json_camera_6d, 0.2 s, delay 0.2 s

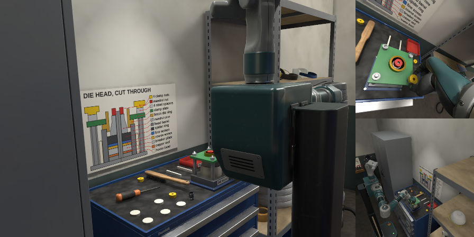R 214 127 1259, 4 99 16, -39 -13 91, 11, tips 15 29 124, 15 65 125, 6 45 63, -10 43 56, -22 41 51. Base. Camera 496, -4 -99 -16
{"arm": {"position": [0.214, 0.127, 1.259], "rotation": [-0.921, 0.101, -0.377, -0.387, -0.128, 0.913], "gripper": 0.011, "thumb": [0.015, 0.029, 0.124], "index": [0.015, 0.065, 0.125], "middle": [0.006, 0.045, 0.063], "ring": [-0.010, 0.043, 0.056], "little": [-0.022, 0.041, 0.051]}, "base": [0.000, 0.000, 0.000]}

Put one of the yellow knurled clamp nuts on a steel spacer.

{"arm": {"position": [0.215, 0.129, 1.259], "rotation": [-0.880, -0.032, 0.474, 0.473, -0.153, 0.868], "gripper": 0.000, "thumb": [0.018, 0.050, 0.117], "index": [0.019, 0.044, 0.117], "middle": [0.006, 0.045, 0.063], "ring": [-0.010, 0.043, 0.056], "little": [-0.021, 0.041, 0.051]}, "base": [0.000, 0.000, -0.001]}
